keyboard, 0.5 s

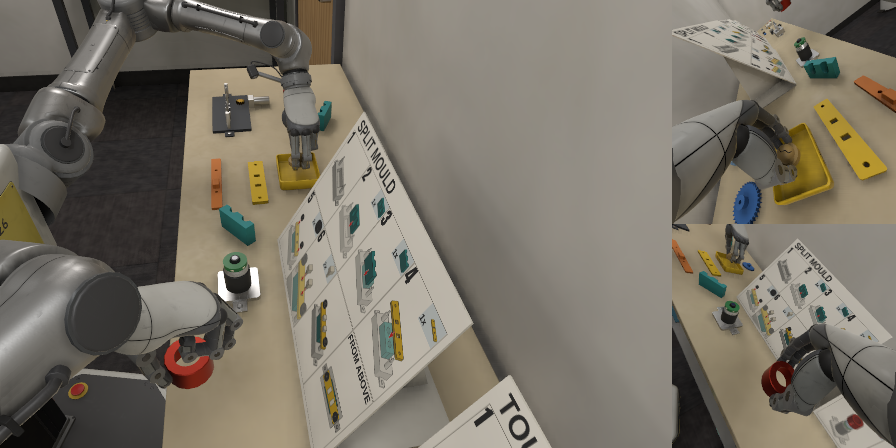R -148 471 298, 0 100 -1, 76 0 65, 45, tips 13 18 134, 26 79 136, 7 79 135, -12 47 60. L -63 578 873, 0 100 0, -30 0 96, 32, tips 14 -25 134, 26 -73 135, 7 -73 135, -11 -46 61. Camera 625, 3 66 75, 100 -4 0

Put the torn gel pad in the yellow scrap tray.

R> x15 L> d1 f21 w1 x15
